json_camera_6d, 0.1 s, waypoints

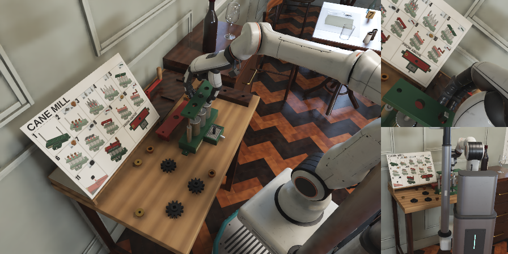R 38 -114 933, -8 67 74, -89 -37 25, 46, tips 21 33 176, 34 100 178, 9 100 177, -14 61 79, -31 59 72. Camera 792, 0 -69 -73
{"arm": {"position": [0.038, -0.114, 0.933], "rotation": [-0.443, 0.638, -0.631, -0.893, -0.373, 0.249], "gripper": 0.046, "thumb": [0.021, 0.033, 0.176], "index": [0.034, 0.100, 0.178], "middle": [0.009, 0.100, 0.177], "ring": [-0.014, 0.061, 0.079], "little": [-0.031, 0.059, 0.072]}}

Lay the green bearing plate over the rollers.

{"arm": {"position": [0.038, -0.110, 0.938], "rotation": [-0.443, 0.637, -0.631, -0.893, -0.373, 0.250], "gripper": 0.032, "thumb": [0.024, 0.062, 0.168], "index": [0.032, 0.084, 0.175], "middle": [0.008, 0.087, 0.173], "ring": [-0.014, 0.062, 0.079], "little": [-0.030, 0.059, 0.073]}}
